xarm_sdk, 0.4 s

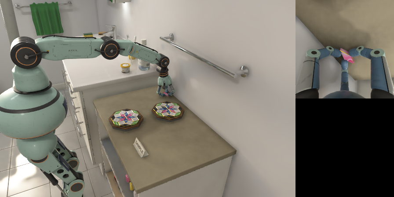R 736 17 6, 18 0 -98, -47 88 -9, 23, tips 0 -18 133, 18 10 133, -18 10 133. Base. Camera 71 -1089 732, 37 78 -51, 90 -43 -1
arm.set_servo_cartesian([735.8, 17.4, 5.6, -174.9, 9.2, -150.8])
arm.set_gripper_position(138)
arm.move_thumb(0.0, -18.2, 132.7)
arm.move_index(17.6, 9.6, 133.1)
arm.move_middle(-17.9, 9.8, 133.0)
base.move(0.0, 0.0, 0.0)

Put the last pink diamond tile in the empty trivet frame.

arm.set_servo_cartesian([718.8, 18.0, 4.9, -175.0, 9.1, -150.8])
arm.set_gripper_position(47)
arm.move_thumb(0.0, -16.2, 129.8)
arm.move_index(10.8, 6.4, 128.2)
arm.move_middle(-11.9, 6.4, 128.2)
